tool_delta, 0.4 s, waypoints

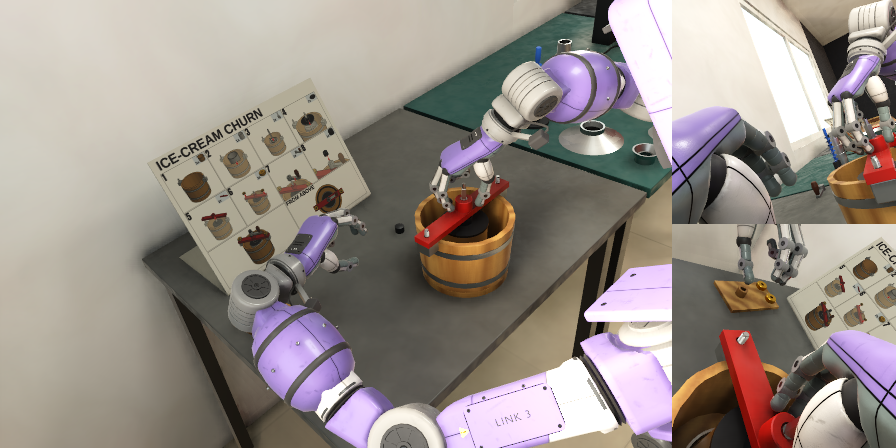R 140 613 819, 0 100 4, -100 0 7, 36, tips 14 21 124, 24 71 125, 6 73 125, -10 42 58. L -57 615 733, 55 67 51, -24 70 -67, 37, tips 15 -21 124, 24 -72 125, 6 -72 125, -10 -40 66. Base. Camera 1557, -9 61 79, 99 14 0

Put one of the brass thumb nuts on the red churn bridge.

R500500500500500500511t501495500i500506500m501505500r500498507 L500500500500500500501t500500500i500500500m500500500r500500500 B500500500
